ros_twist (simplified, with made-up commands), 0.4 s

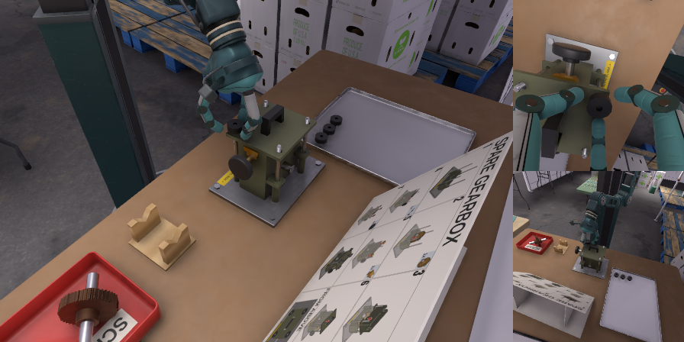R 188 -359 162, 0 0 -100, -45 89 0, 45, tips 0 -30 152, 27 16 152, -27 15 152. Base. Camera 120 -893 571, 14 69 -70, 98 -19 1

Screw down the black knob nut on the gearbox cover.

twist: {linear: {x: -0.002, y: 0.001, z: -0.003}, angular: {x: 0.00, y: 0.00, z: 0.66}}
gripper: {position: 0.046}
thumb: {thumb_x: 0.000, thumb_y: -0.003, thumb_z: 0.001}
index: {index_x: 0.000, index_y: 0.000, index_z: 0.000}
middle: {middle_x: 0.000, middle_y: 0.000, middle_z: 0.000}
cmd_vel: {linear: {x: 0.000, y: 0.000}, angular: {z: 0.000}}
